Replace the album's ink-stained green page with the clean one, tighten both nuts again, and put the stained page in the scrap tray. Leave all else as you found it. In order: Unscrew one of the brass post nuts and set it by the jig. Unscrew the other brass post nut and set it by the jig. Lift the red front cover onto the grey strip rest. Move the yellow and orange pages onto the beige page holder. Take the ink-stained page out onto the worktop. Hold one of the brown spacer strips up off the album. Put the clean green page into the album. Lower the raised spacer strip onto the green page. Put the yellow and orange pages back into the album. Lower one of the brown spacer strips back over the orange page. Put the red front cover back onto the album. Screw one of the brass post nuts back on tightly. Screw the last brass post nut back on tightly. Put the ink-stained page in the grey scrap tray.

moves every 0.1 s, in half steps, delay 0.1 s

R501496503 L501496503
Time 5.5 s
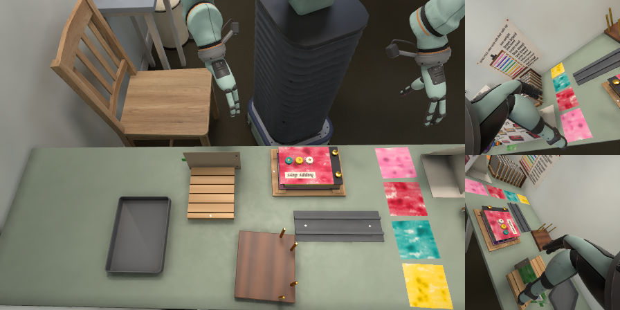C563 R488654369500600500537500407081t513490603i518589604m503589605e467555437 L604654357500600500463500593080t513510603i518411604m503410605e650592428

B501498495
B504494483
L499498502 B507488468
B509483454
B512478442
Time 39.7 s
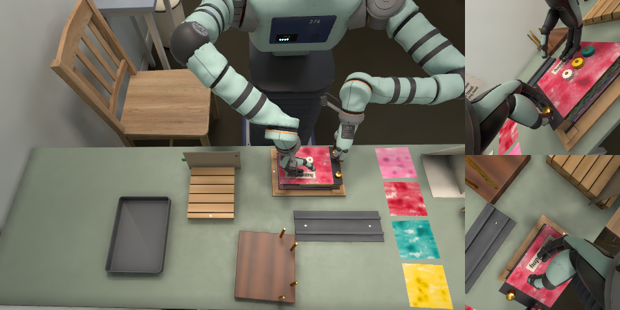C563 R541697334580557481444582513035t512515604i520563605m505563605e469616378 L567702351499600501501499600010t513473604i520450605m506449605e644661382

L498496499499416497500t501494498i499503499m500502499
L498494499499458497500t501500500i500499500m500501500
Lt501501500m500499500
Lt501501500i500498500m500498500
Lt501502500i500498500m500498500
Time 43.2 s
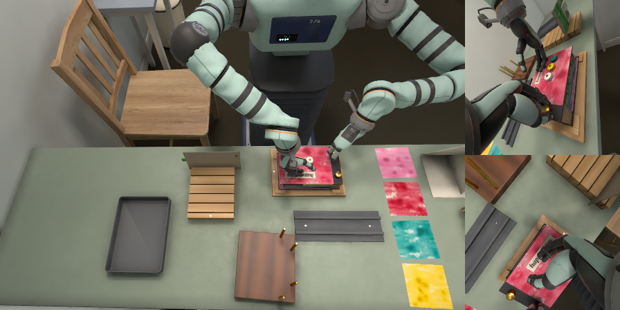C563 R541697334580557481444582513036t512515604i520563605m505564606e469616378 L567702352500600500560500580009t514470604i521449605m505448605e653664390

L496496498500390500500
L498496499500390500500
L498496499500392500500
L499496497499416497500t500494498i499503499m500501499
L501496498499458497500t501500500i500499500m500499500
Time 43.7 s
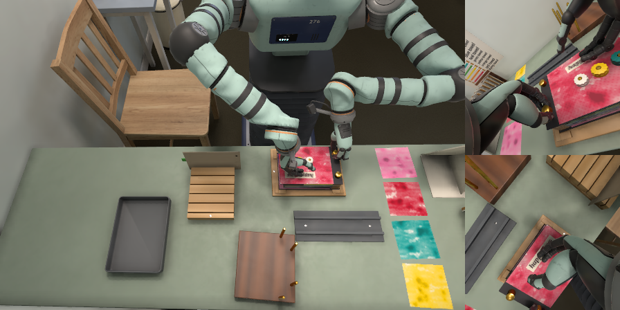C563 R541697334580557481445582513035t512515604i520563605m505563606e469616378 L566702351499600500465500594009t513471604i521449605m505448605e635655376

L502496501501510498500t501500500
L502496501503566499500t501501500i500498500m500498500
L502498501503598499500t500501500i500497500m500498500
L504498502500608500500t500502500i500497500m500497500
L502500501500610500500t499507499i500494500m500495500
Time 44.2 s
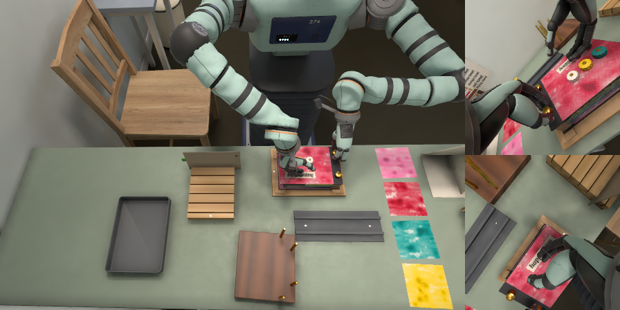C563 R541697334580557481444582513035t512515604i520563605m505563606e469616379 L566701351500600501506499600015t514474605i521446605m505446605e640660379

L500498500499610502500i500496500
Rm501511501 L500498500501610503500t499504499
L500498500501610503500t499502500
L498496499501610503500e499512502
L498496499501608503500m501500500
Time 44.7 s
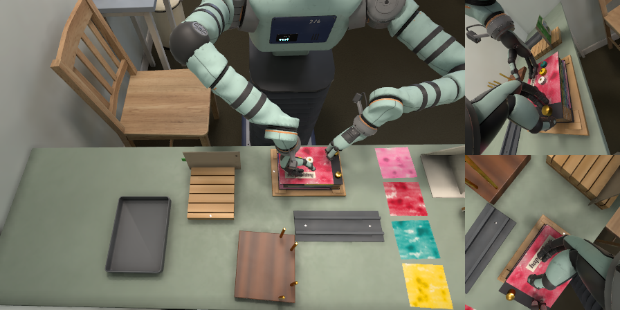C563 R541697335580557481444582513035t512515604i520563605m506563606e469616379 L567702351502600500589499545026t513480604i521442605m505441605e654665391

L498496499501608503500t500495500i499504500m501504500
L498496499501610503500
L497496501504610502500i500504500
L495494502503610499500t500496500i500504500m500504500
Rm500511500 L496494500502560501500i500504500m500499500
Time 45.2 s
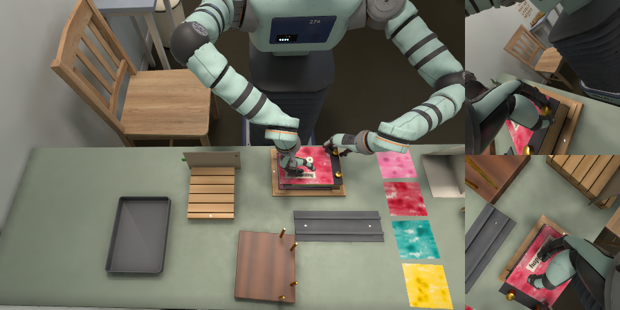C563 R541697334580557481444582513035t512515604i520563605m506563606e469616378 L567702351500600499584499446018t513476604i520446605m506445605e643667383

L497496501502472501500t500497500i500504500
L501498503500412500500t500497500i500499500
Rm500513501 L501496503499394502500t500498500i500501500m500502500e562512545
L499496502501392503500t501495498i499503499m500504499
L497498501501392503500t501491497i499506498m500506498
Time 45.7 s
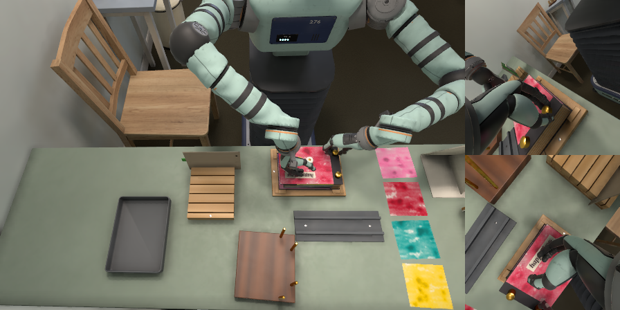C563 R541697334580557481444582513036t512515604i520563605m505563605e469616379 L567702351501600500600499490014t513473604i520448605m506445605e647667386

L496498498499390502500
Rm500512502 L498496499499392502500t500492497i499506498m499505499e510490507
L497496501499392502500t500491497
L498496499499390502500
L498496499499390502500m500503499
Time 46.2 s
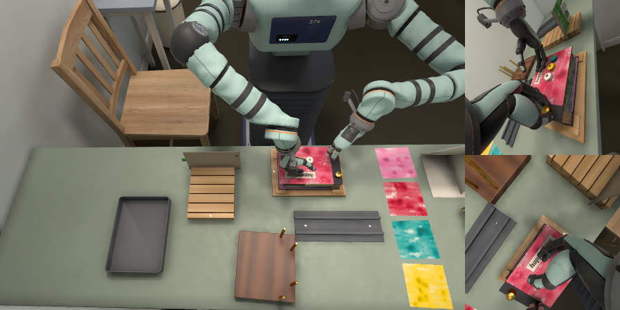C563 R541697334580557481445582513036t512515604i520563605m505564605e469616378 L567702351501600501559499580010t513471603i521449605m505447605e653664390

Rm500511501 L498496499500392500500
L498496499500392500500
L498496499498392499500
L501496498499414497500t500496499i499503500m500501500
L501496498499456497500t501500500i500499500m500500501
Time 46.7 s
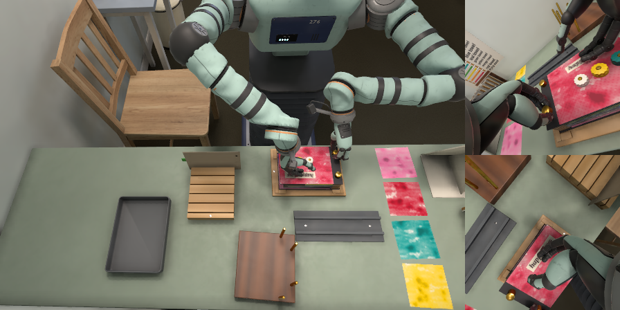C563 R541697334580557481445582513036t512515604i520563605m505564606e469616378 L566702351499600499464500593010t513472604i520449605m505448604e635655376

Lt501500500m500499500
Lt501500500i500497500m500498500
Lt500501500i500497500m500497500
Lt500501500i500496500m500496500
Lt500503499i500496500
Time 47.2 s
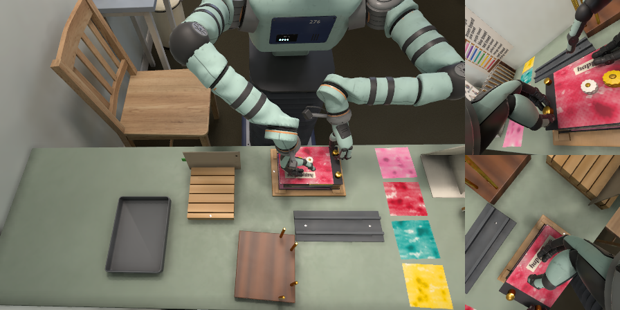C563 R541697334580557481444582513036t512515604i520563605m505563606e469616378 L567701351500600499454501589016t513475604i520446605m505445605e629649373

Rm501511501
hold
L499498502502524501500t500502500i500498500m500499500
L499498502502568501500t500502501
L501498503500598500500m500499500
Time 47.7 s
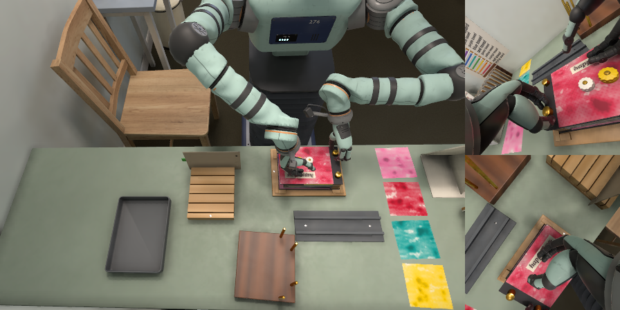C563 R541697334580557481445582513035t512515604i520563605m505563605e469616378 L566701351500600501467499595023t513478603i520442605m505443605e631651374

L504498502500608500500m500499500
L502498501499610502500
Rm500511501 L500498500499610502500
L499498502499610502500
L500496500498610504500e519514523
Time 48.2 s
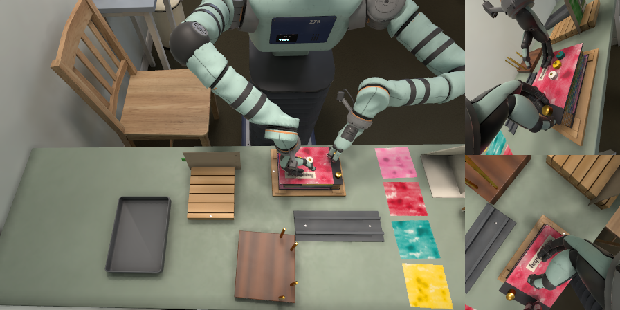C563 R541697334580557481444582513035t512515604i520563605m506563605e469616379 L567702351502600501564498577025t513479604i520442605m505442605e651664388

L498496499501608503500
L498496499501608503500t500501500
L497496501501610503500t500495500i500505500m500504500
L497496501502610501500
L497496501502608501500i500505500m500504500
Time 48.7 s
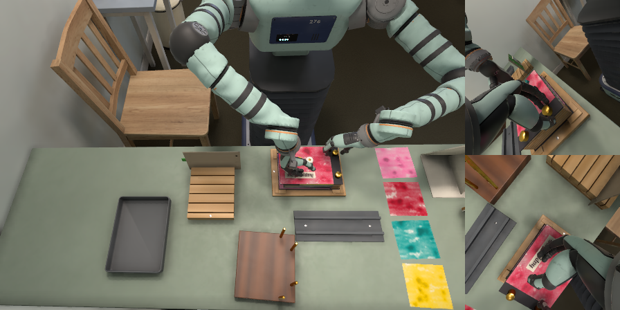C563 R541697334580557481444582513035t512515604i520563605m505563605e469616378 L567702351500600499599499485021t513478604i520444605m505443605e650667388

L496496503502610501500t500496500i500505500m500504500
L496496503501560498500t499496500i500505500m500504500
L497496501501472498500t499496500i499505500m500499500
L499496502501412498500t499501500
L501498503500394500500t501495498i499502499m500502499e560512545
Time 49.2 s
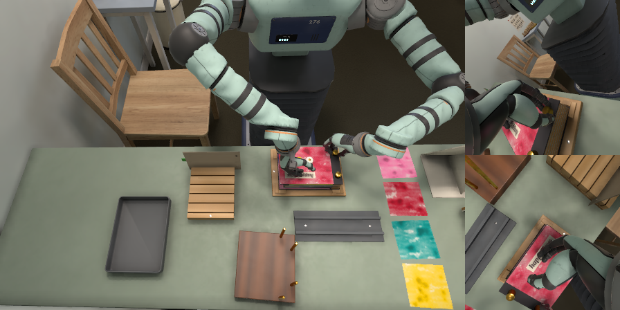C563 R541697334580557481445582513035t512515604i520563605m505563605e469616378 L567701351501600500588499452013t512474605i520450606m505447605e640666381

L500498500499392502500t502491497i499504498m500505498
L498498499499392502500t501488496i499505498m500507498
L497496501499392502500t500490497i499506498
L497496501499392502500e510490507
L498496499499392502500
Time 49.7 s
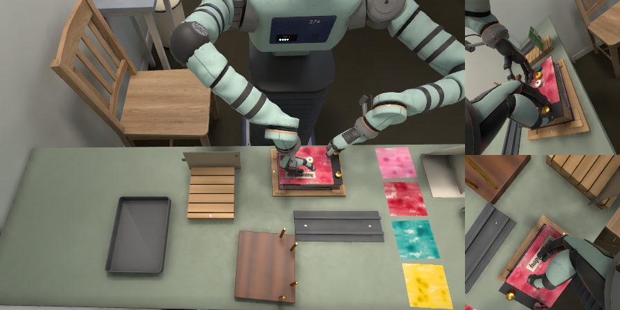C563 R541697334580557481444582513036t512515604i520563605m505563605e469616379 L567702351501600500587499550010t513472604i521450605m505448605e654664390

L498496499499390502500
L498496499500390500500
L498496499500392500500
L500496500500392500500
Rm500511500 L500498500500392500500
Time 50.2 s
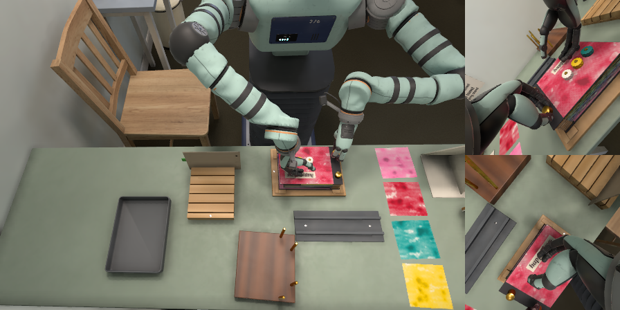C563 R541697334580557481445582513035t512515604i520563605m505563605e469616378 L566702351500600501502499600010t513472604i521450605m505448605e644661382

L500496500498414499500t500495499i499503499m500502499
L500494500499458497500t501500500i500499500m500499500
L502496501501512498500t500501500
L501498503502566501500t500501500i500498500m500498500
L501498503502598501500t500501500i500498500m500498500
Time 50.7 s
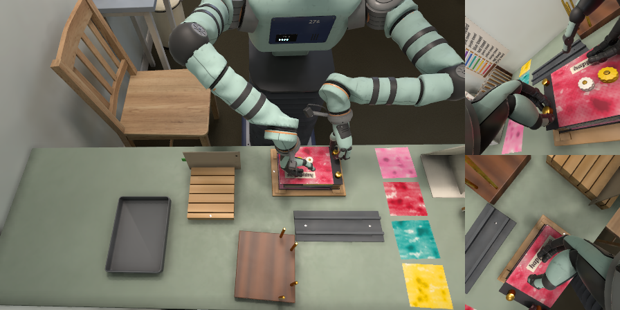C563 R541697334580557481445582513035t512515604i520563605m505563605e469616378 L566701351500600500467500595013t513474604i521449605m505447605e632651374

Rm501512502 L504498502500608500500t500503500i500497500m500497500
L502498501497610501500t500505500i500493500m500495500
L500498500499610502500t500505500m500496500
Rm500512501 L500496500499610502500i499496500
L498496499498610504500e522512523
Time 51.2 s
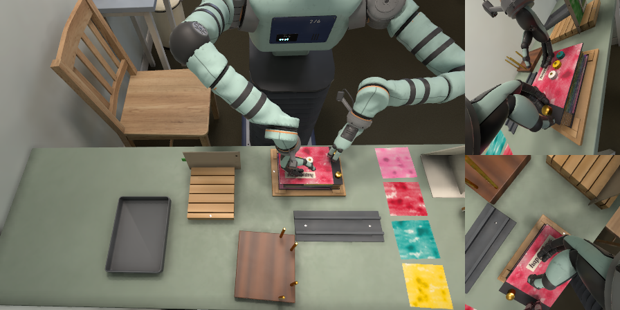C563 R541697335580557481444582513036t512515604i520563605m506564605e469616379 L567702352502600501563498577024t513479604i521442605m505442605e651664388

Rm500511501 L498496499500610504500
L499496497501610503500
L498496499501610503500t500494500i500505500m500504500
L497496501501610503500
L497496501502610501500i500506500m500504500
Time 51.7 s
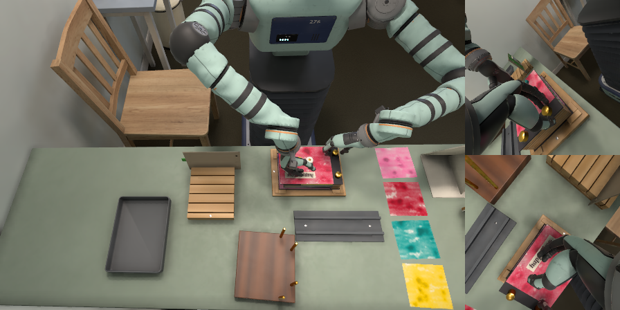C563 R541697334580557481444582513036t512515604i520563605m505564605e469616378 L567702351501600500599499485021t513477605i520443606m505443605e650666387

L497496501502608501500t500495500i500506500m500504500
Lt500496500i500506500m500504500
L496496500500472500500t500501500i500506500m500504500
L499496502498412499500m500499500e552516538
L502498501500394500500t500493498i500502499m500501499
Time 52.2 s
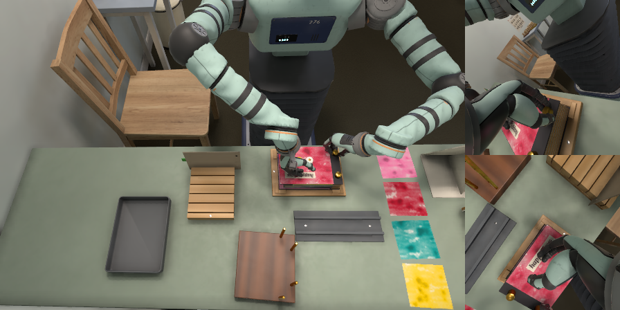C563 R541697334580557481445582513035t512515604i520563605m505563605e469616378 L567701351501600500587499451013t513475605i520451606m505448605e640666381

L501498498499392502500t500489497i499504498m500503498
L498498499499392502500t501486496i498505497m500506497
L498498499499392502500t500489497i498506498m500506498e529486522
L498496499499392502500
Rm500511501 L498496499499392502500
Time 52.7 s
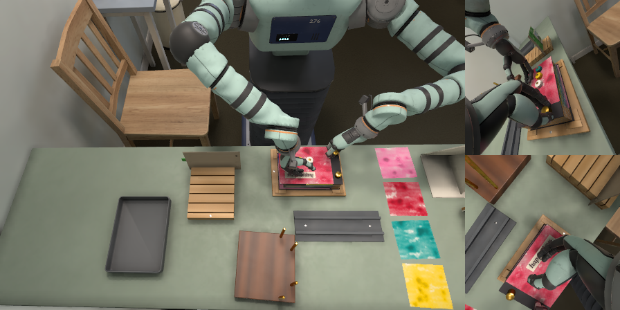C563 R541697335580557481444582513036t512515604i520563605m506564605e469616378 L567701352501600500587499550010t514471604i520451605m505447605e654664390

L499498497499392502500
L499498497499390502500
L501498498500390500500
L500498500500390500500
Rm500511501 L500498500498392499500
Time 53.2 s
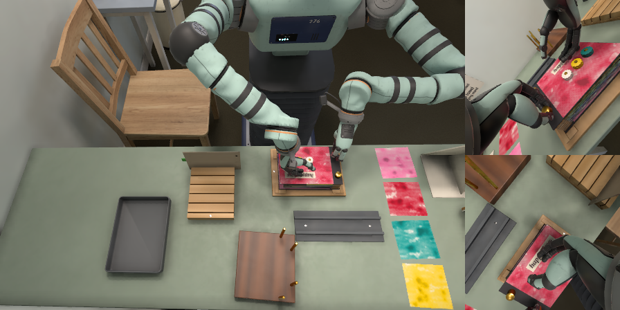C563 R541697334580557481445582513035t512515604i520563605m505563605e469616378 L566702351499600501502499600010t514471604i520450606m505448605e644661382

L501496498499416497500t500495499i499504499m500502499
L503496499499458497500t501500500i500501500m500499500
L502496501t500501500i500499500
L504498502500498500500i500498500m500498500
L502498501t500501500i500497500m500498500
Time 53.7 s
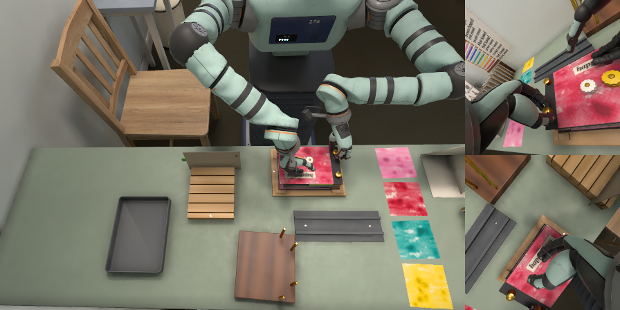C563 R541697334580557481445582513035t512515604i520563605m505563605e469616378 L566701351500600500454501589013t514474605i520449606m505447605e629649373

Lt500502500i500497500m500497500
Lt499506499i500491499m500494500
Lt499506499i499493499m500496500
Li500496499m500498500
Lt499502500i500499500
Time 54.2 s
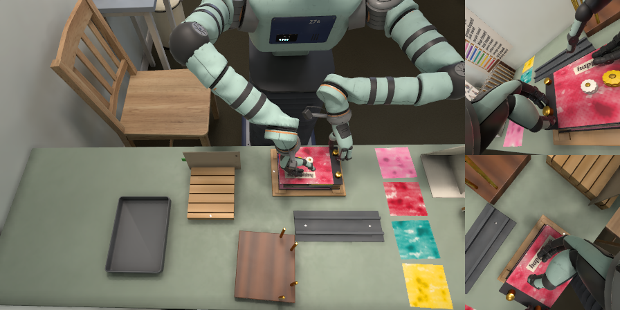C563 R541697334580557481444582513035t512515604i520563605m505563605e469616378 L567701351500600500454500589025t513479604i520441605m506441605e629649373

L499498502502528501500
L499498502502572501500
Rm501512501 L501498503499600502500t500499500
L504498502497608501500
L502498501497610501500
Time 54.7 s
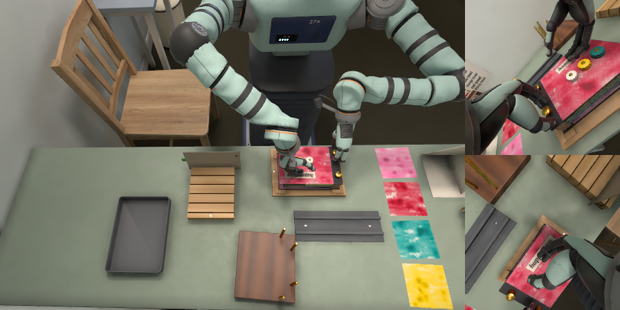C563 R541697334580557481444582513035t512515604i520563605m505563605e469616379 L566701351500600501508499600026t513480604i520441605m506441605e641660380

L500496500499610502500e558522553
L500496500499610502500
Rm500511501 L500498500499610502500
L498498499501610503500
L498496499501608503500e475516483
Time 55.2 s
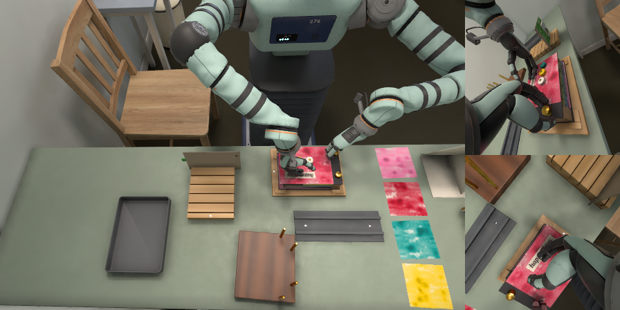C563 R541697335580557481444582513036t512515604i520563605m506564605e469616378 L567701351502600500590499543026t513480604i520441605m506441605e654665391

L498494499501608503500t500496500i500505500m500505500
L497496501502610501500
L497496501502610501500t500496500i500505500m500505500
L497496501502608501500t500496500i500505500m500505500
L497496501501552498500i500505500m499500500
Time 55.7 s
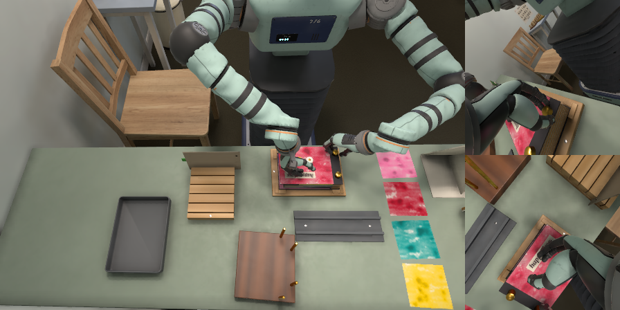C563 R541697334580557481444582513036t512515604i520563605m505564605e469616379 L567701351499600500583500445017t513476604i520446605m506446605e643667382

L496496503501464498500t500497500i500505500m500499500
L501498503500408500500t500496500i500502500
L502498501500392500500t500497499i499501499m500503499e562510545
L499496502500392500500t501493498i499503498m500506498
L497498501499392502500t502491497i498506498m500508498
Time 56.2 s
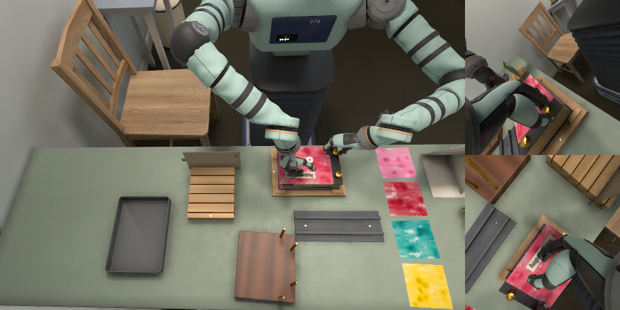C563 R541697335580557481444582513036t512515604i520563605m506564605e469616379 L567701351501600500600499493012t512473604i520449605m505446605e648667386

L498498499499392502500m500506498e529486522
L499496502499392502500t501491497i499507498
L499496502499392502500
Rm500510501 L497496501499390502500
L498496499500390500500
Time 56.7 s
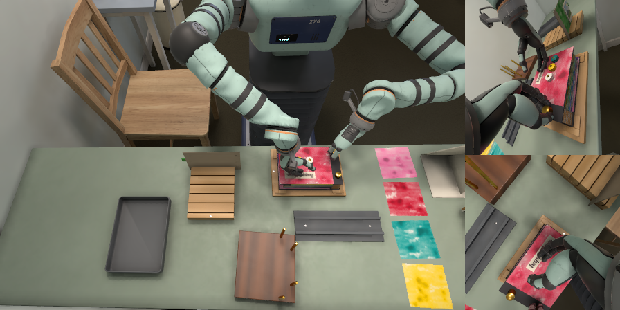C563 R541697334580557481444582513036t512515604i520563605m505564605e469616379 L567701351500600501558499581010t514472604i521449605m505448605e653663390

L498496499498392499500
L497496501498392499500
L497496501499392497500i498506498
L500496500499420497500t500496499i499503499m500502499
L500494500499462497500t501500500i500499500m500499500
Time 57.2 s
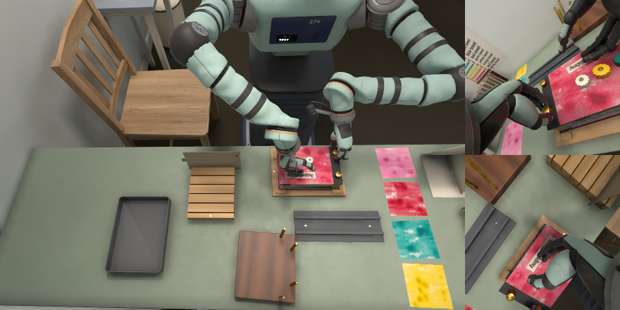C563 R541697334580557481444582513035t512515604i520563605m505563605e469616378 L566701351499600500463500593010t513472604i521450605m505449605e634654375

L502496501501518498500t500501500
Rm500511501 L501498503501572498500t501501500i500498500m500498500
L502498501500600500500t500502500i500498500m500498500
L502498501500608500500t500503500i500497500m500497500
L502498501499610502500t500505500i500494500m500495500
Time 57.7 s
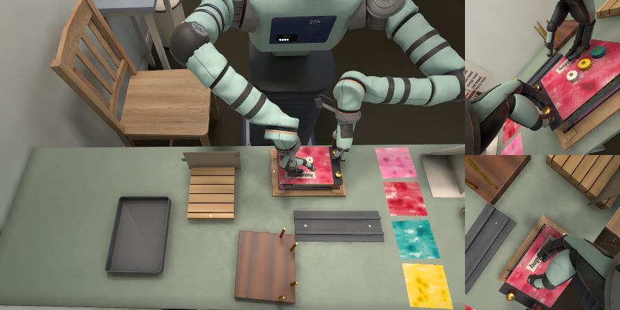C563 R541697334580557481444582513035t512515604i520563605m505563605e469616379 L567701351500600501508499600016t514475604i521447605m505446605e641660379

L500498500499612502500t499504500m500496500e558526553
L500496500499612502500i499496500
L500496500499610502500
L500496500499608502500
L498496499501608503500i500501500
